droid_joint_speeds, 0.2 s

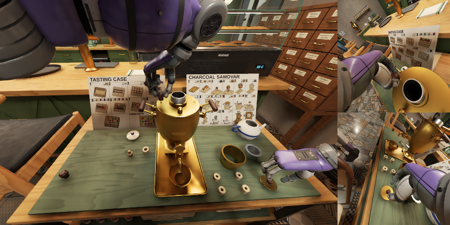R joints 132 111 -112 113 117 -63 -70, 316 -402 69, 0 0 -100, 46 89 0, 28, tips 15 26 124, 23 68 125, 6 68 126, -10 40 66. L joints 150 -2 -100 73 90 -112 124, 536 -33 303, 0 1 -100, -55 -84 0, 19, tips 16 -30 124, 24 -63 125, 7 -64 125, -10 -43 56. Torso joints 344. Base. Head -8 37. Camera 196 -12 478, 79 -11 -60, -14 -99 0

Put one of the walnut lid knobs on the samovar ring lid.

[0.00, 0.00, 0.00, 0.00, 0.00, 0.00, 0.00, 0.71, 0.000, 0.000, 0.000, 0.000, 0.000, 0.000, 0.000, 0.000, 0.000, 0.000, 0.000, 0.000, -0.06, 0.01, -0.03, 0.12, -0.07, 0.07, 0.14, 0.96, 0.000, 0.000, 0.000, 0.000, 0.000, 0.000, 0.000, 0.000, 0.000, 0.000, 0.000, 0.000, 0.000, 0.000, 0.000, 0.00, 0.00, 0.00]
